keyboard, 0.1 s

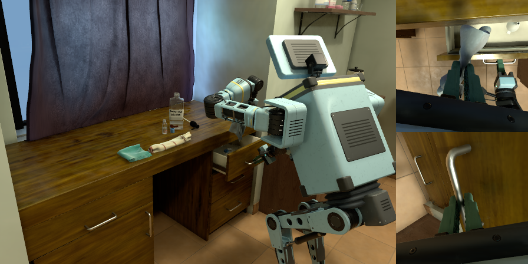R 384 829 1705, -52 70 49, -51 -71 48, 10. L 263 534 1650, -25 96 10, 84 17 51, 8. Base. Camera 1399, 1 36 93, 100 -4 0

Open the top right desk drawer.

R> d6 s6 x10 L> x2
